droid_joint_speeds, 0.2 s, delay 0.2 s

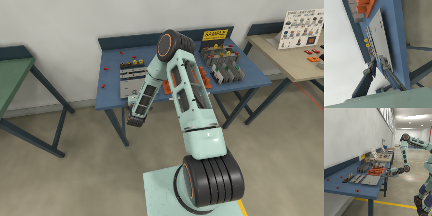R joints 3 67 33 122 21 -81 61, 601 172 83, 93 -1 -37, -37 0 -93, 14. Torso joints 402. Base. Camera -8 121 729, 58 -12 -81, -20 -98 0

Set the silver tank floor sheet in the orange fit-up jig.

[-0.21, 0.57, -0.27, -0.39, -0.35, -0.50, 0.20, 0.90, 0.000, 0.000, 0.000, 0.00]
